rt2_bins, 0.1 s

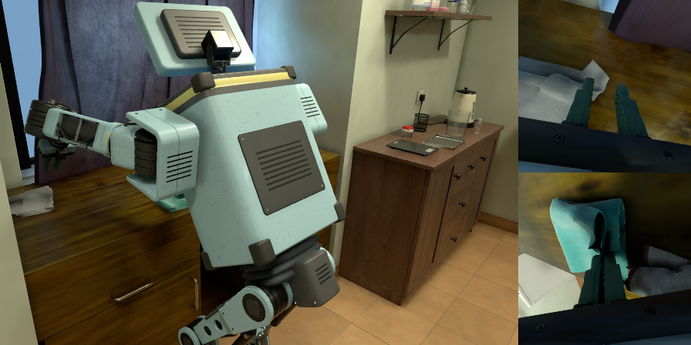R 388 -74 791, -1 67 -74, 1 -74 -67, 3. L 755 258 872, 53 14 -84, 8 -99 -12, 26. Base. Camera -728 745 1399, 64 -69 -36, -72 -69 4

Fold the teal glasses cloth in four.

0 128 127 127 132 129 128 247 128 128 128 128 128 128 195 128 128 128
